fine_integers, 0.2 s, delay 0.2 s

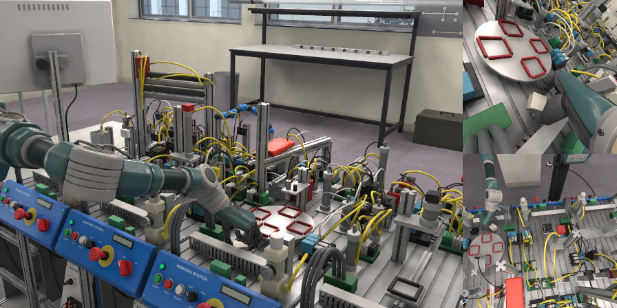R 426 -583 846, 6 4 -100, 57 -82 0, 35, tips 15 21 125, 24 70 126, 7 72 126, -10 40 66, -21 39 59. Camera -417 -1168 1469, 76 56 -34, 59 -80 1
42605,-58320,84591,-29773,-9310,-1099,3527,1535,2056,12459,2414,6954,12567,678,7213,12579,-1003,4009,6562,-2147,3924,5924

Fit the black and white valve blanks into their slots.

42581,-58293,84587,-29768,-9311,-1092,1848,1722,4623,11745,2220,5881,12276,602,6041,12140,-1003,4009,6262,-2047,3924,5624
